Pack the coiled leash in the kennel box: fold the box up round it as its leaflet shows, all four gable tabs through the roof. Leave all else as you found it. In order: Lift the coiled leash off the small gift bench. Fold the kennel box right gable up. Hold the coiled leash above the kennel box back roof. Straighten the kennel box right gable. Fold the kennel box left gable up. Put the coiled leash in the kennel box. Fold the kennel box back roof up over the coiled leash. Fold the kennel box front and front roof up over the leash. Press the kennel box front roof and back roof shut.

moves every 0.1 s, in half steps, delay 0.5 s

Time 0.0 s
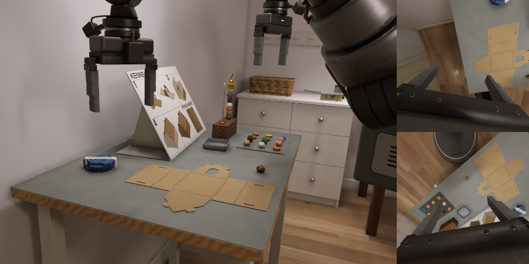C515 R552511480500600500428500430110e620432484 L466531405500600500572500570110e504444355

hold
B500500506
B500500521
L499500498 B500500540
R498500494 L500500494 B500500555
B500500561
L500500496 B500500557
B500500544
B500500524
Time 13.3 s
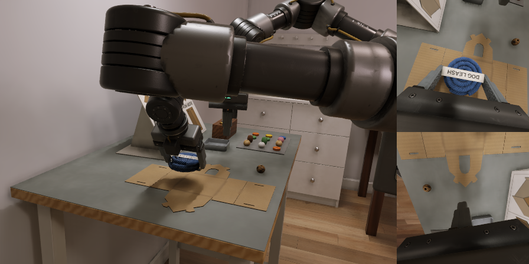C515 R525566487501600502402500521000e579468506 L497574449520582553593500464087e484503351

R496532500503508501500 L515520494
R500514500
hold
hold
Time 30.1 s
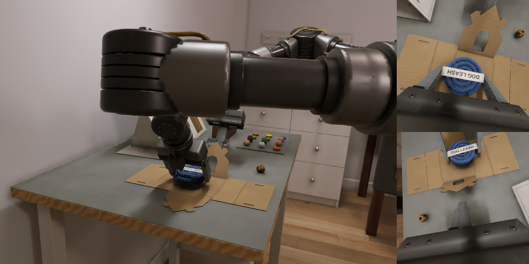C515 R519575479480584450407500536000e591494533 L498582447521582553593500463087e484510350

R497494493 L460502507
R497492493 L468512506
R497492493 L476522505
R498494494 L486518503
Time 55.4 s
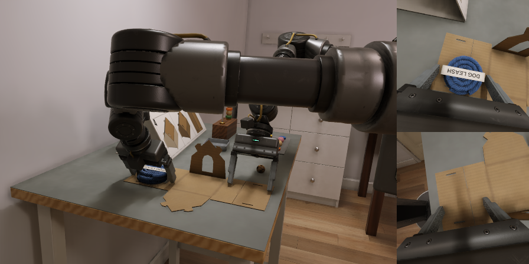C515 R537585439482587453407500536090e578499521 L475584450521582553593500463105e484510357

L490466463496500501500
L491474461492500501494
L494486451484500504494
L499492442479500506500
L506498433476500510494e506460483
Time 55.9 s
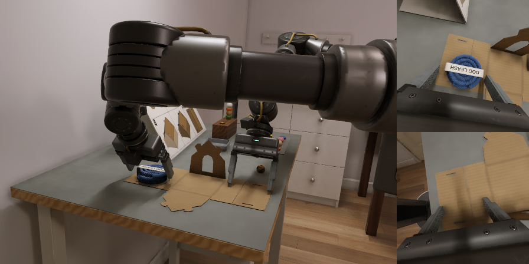C515 R537585439482587453407500536090e578499521 L473580448521582553593500464105e484507355

L511498429474500510500
L515498430472500511494
L519498434471500509500
L528502440471500509494
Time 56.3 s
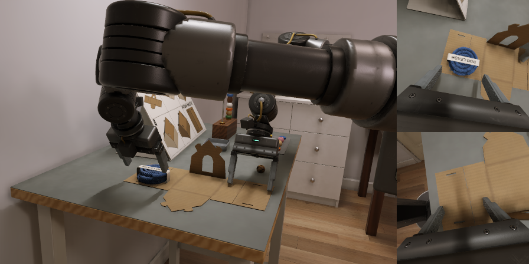C515 R537585439482587453407500536090e578499521 L472574440519585549593500464094e485502349

L533504442471500509500
L537512442474502510494
L537518442473502508500
L537524447475500508494
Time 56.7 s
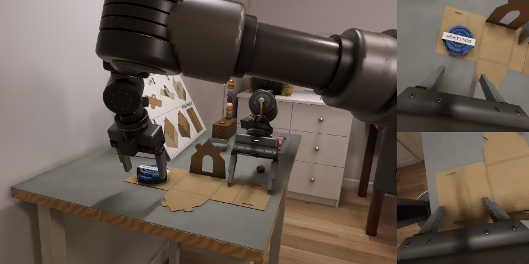C515 R537585439482587453407500536090e578500521 L474573426513593534593501464082e486495345

L534526456475500508500e501486519
L529530465478500509494e503482535
L520530475480500508500e504480542
L513536484486500503494e499498530
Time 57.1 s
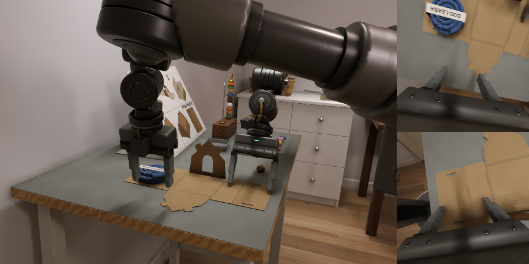C515 R537585439482587453407500536090e578500521 L481574413505599515593501463070e487490344

L507538491e497510514
L503528497499500498494e496512501
L501512497500500500500e498508501
L500502500500500500494
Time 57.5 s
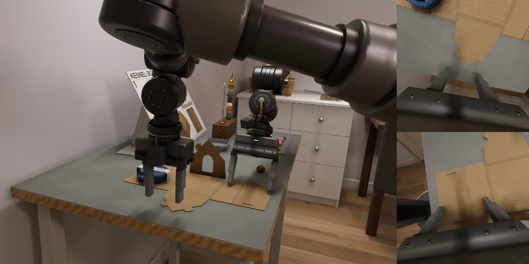C515 R537585439482587454407500536090e578499521 L487579405500600501593500464058e487488348

hold
L498502501500500500494
hold
L498500501500500500494
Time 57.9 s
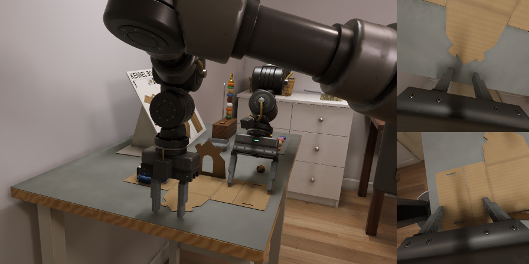C515 R537585439482587453407500536090e578500521 L489585402498600495593500464046e487488352

hold
L498500501500500500494
hold
L500502500500500500494
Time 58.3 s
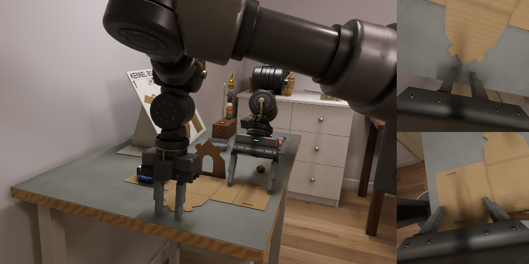C515 R537585439482587453407500536090e578499521 L489585402498600495593500464034e487489352

hold
L498500501500500500494
L498500501
L498500501500500500497
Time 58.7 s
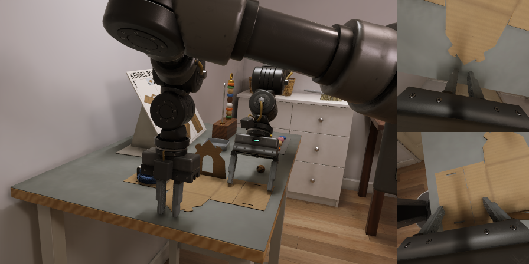C515 R537585439482587453407500536090e578499521 L489585402498600495593500464022e487489352

hold
L498502501500500500497
hold
hold
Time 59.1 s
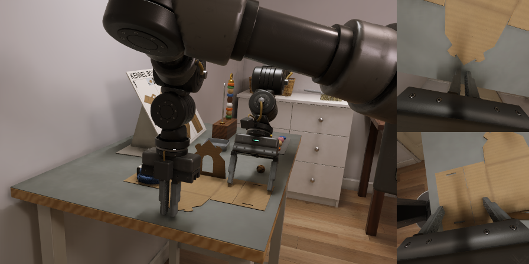C515 R537585439482587453407500536090e578499521 L489585402498600495593500464010e487489352

hold
hold
R498512501 L499504503
L500508506
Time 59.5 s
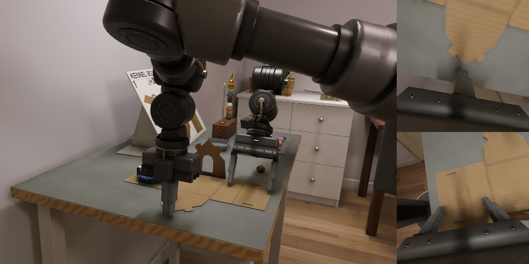C515 R537585439482587453407500536090e578499521 L489585402498600495593500464000e487489352

R498514501 L500510506
L500510506
R498516501 L500506504
L500504506
R499518503 L501504508
L501504508
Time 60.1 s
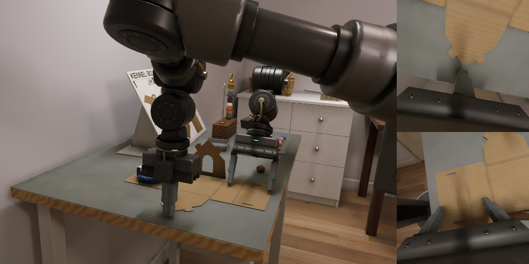C515 R537585439482587453407500536090e578500521 L489586403498600495593500464000e487489353

L501504508
hold
hold
L498502507
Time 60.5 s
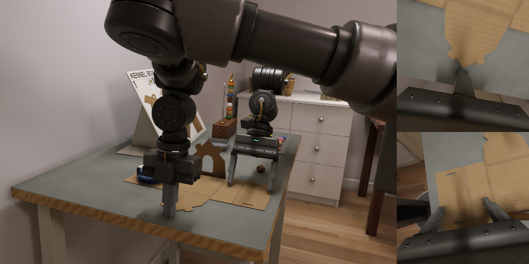C515 R537585439482587453407500536090e578500521 L489587404497600495593500464000e487490354

hold
L498500505
hold
L497496503
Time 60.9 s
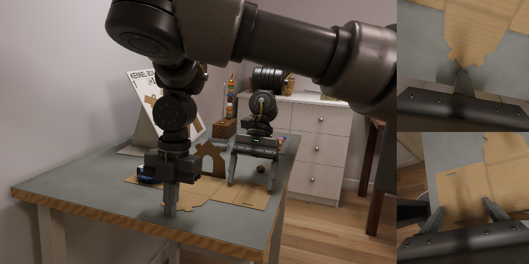C515 R537585439482586453407500536090e578500521 L490587404498600495593500464000e487490354

L497494503
L498490505
L500488504
L500484504
L500480504
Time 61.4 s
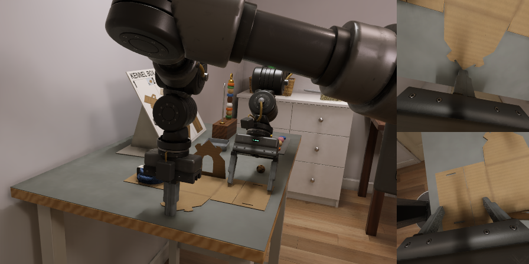C515 R537585439482586453407500536090e578500521 L490587405498600494593500464000e487490355

L498476507504500499500
L499472509507500497500
L501472508511500496500
L503474507512500493500
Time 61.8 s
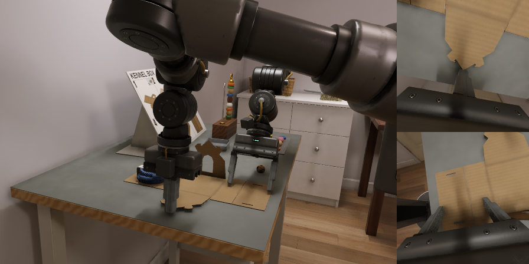C515 R537585439482586453407500536090e578500521 L490584405497600494593500464000e487489355

L502474510512500493500
L501474514513500495500
L504474516513500495500
L505476517513500495500e505490479
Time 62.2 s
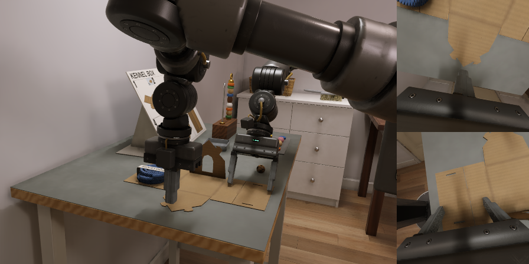C515 R537585439482586453407500536090e578500521 L490579406499600499593501464000e488486351

L505478517513500495500
L502482516511500496500
L500490511
L498496505
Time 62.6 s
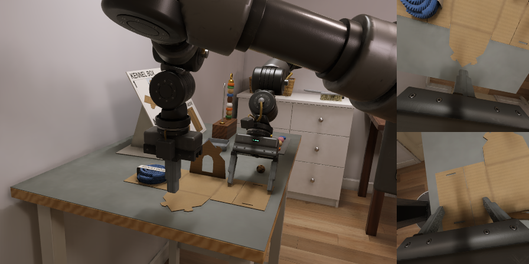C515 R537585439482586453407500536090e578500521 L491574408502600506593500464000e488485347

hold
hold
hold
hold
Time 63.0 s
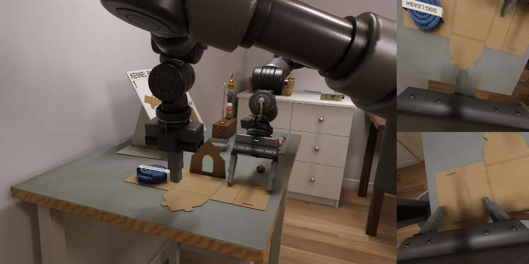C515 R537585439482586453407500536090e578500521 L492569411505599515593500464000e489483343

hold
L496504501
hold
hold
L498502501
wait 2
L496510495494500500500
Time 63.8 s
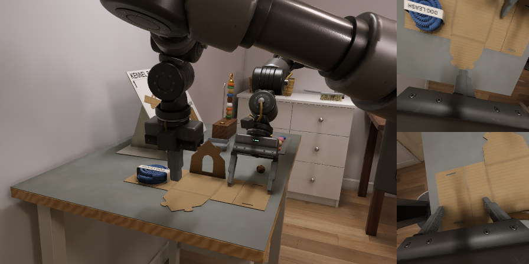C515 R537585439482586453407500536090e578500521 L492569411505599515593500464000e489483342

L494520490486500503500
L492532484480500508500
L490540480478500509500
L489546478478500509500
L489550477481500507500
L490550480
L493546481496500501500
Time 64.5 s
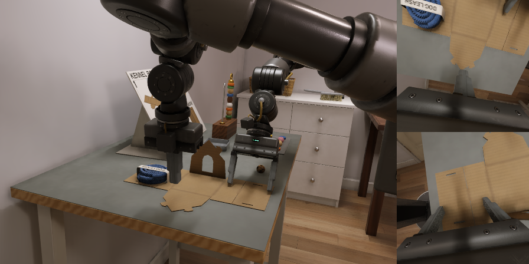C515 R537585439482586453407500536090e578500521 L491571410505599511593500464000e488484345

L496534489
L497520497
L497510503
L500504504e501494504
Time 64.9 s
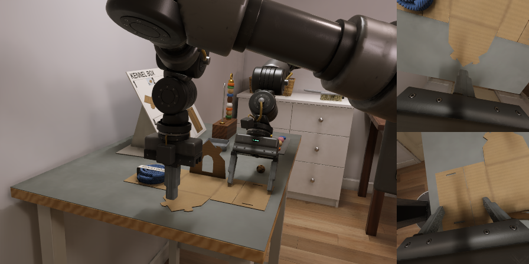C515 R537585439482586453407500536090e578500521 L490580406498600496593500464000e487487353

L500502504
L500502504
L500502506
L500502506
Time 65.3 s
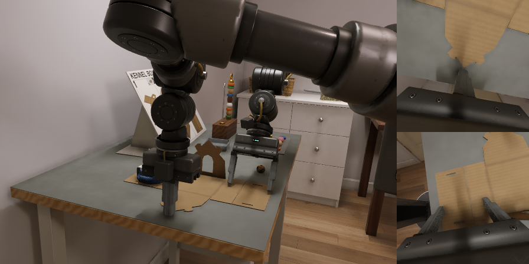C515 R537585439482586453407500536090e578500521 L489586404498600495593500464000e486491353

L500502506
hold
L498502505
hold
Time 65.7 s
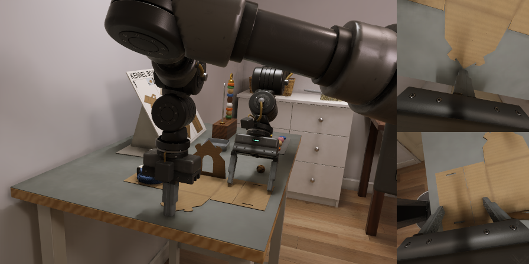C515 R537585439482586453407500536090e578500521 L489587404498600495593500464000e487490354

hold
hold
hold
L500502504
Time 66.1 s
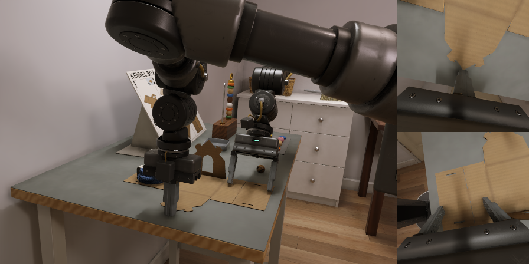C515 R537585439482586453407500536090e578500521 L490587405498600495593500464000e487490355

L500502506
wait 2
L500500506
L500498506
L500494506
L500492506
L500488506
L500486506
L501482508
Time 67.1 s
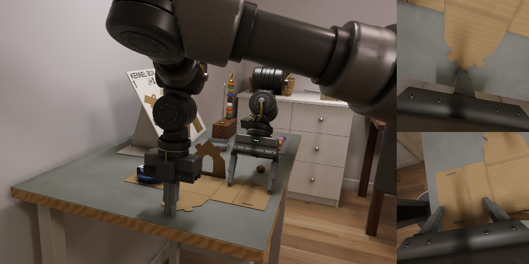C515 R537585439482586453407500536090e578500521 L490587405498600494593500464000e487490355

L500480506
L500478506
L500478504
L500486504
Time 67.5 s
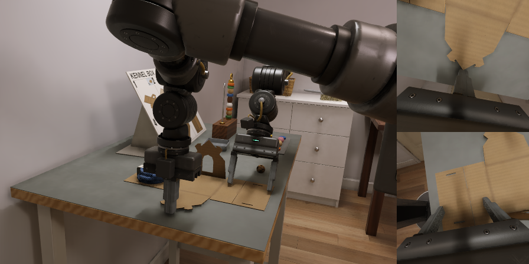C515 R537585439482586453407500537090e578500521 L490585405497600494593500464000e487489355

L498494501
hold
hold
L498502501
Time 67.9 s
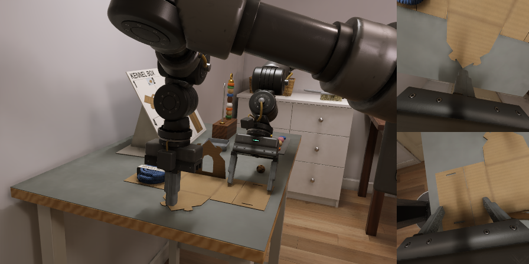C515 R537585440482586453407500537090e578500521 L490581406498600495593500464000e488486355

L497508499502500499514
L496518495504500499500
L494528491506500498500
L494534491
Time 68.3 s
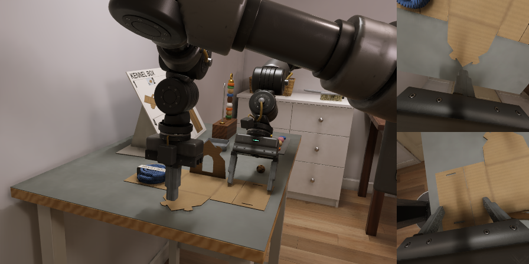C515 R537585440482586453407500537090e578500521 L490579407498600495593500464000e488485355

L496530495
L497524499
L499516503
L500510504
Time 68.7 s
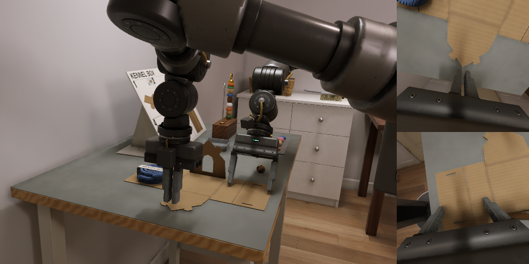C515 R537585440482586453407500537090e578500521 L490581406498600497593500464013e488486353

L498506507
L501504508
L501504508
R498518501 L501504508
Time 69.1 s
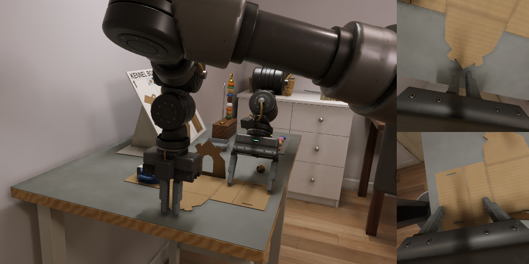C515 R537585440482586453407500537090e578500521 L490586405499600498593500464014e486490352

hold
L500504506
hold
hold
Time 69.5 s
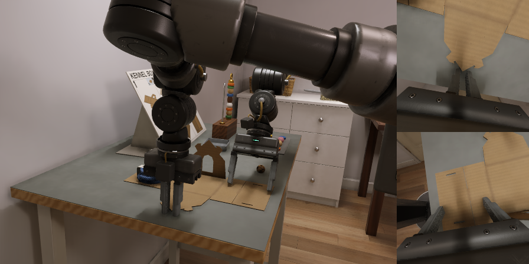C515 R537585439482586453407500537090e578500521 L490587406499600498593500464014e486491353

L497504510
hold
L495504510
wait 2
L498502505
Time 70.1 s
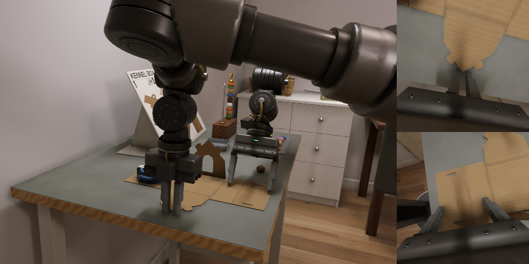C515 R537585439482587453407500537090e578500521 L490587406498600497593500464014e486491354

L498496505
L498488505502500499500
L500480506504500499500e504482494
L501474508506500498500
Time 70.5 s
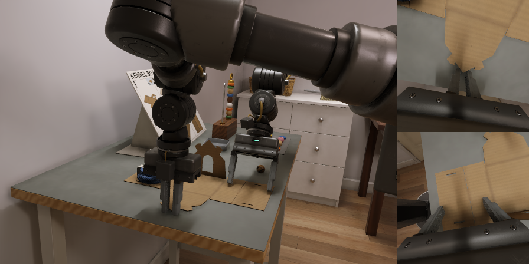C515 R537585440482587453407500537090e578500521 L490587407499600497593500464014e486491354

L502472510507500497500
L503470512509500496500
L503470514511500496500
L504470516511500496500
L505472517511500496500
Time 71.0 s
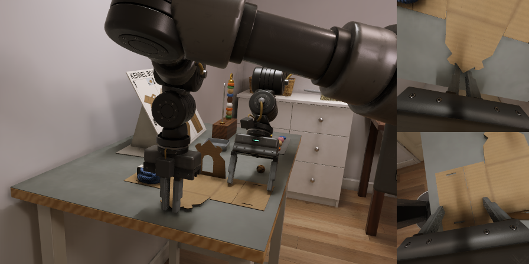C515 R537585440482587453407500537090e578500521 L490585407499600498593500464014e487490354

L505476519511500496500
L503486514
hold
L500502504
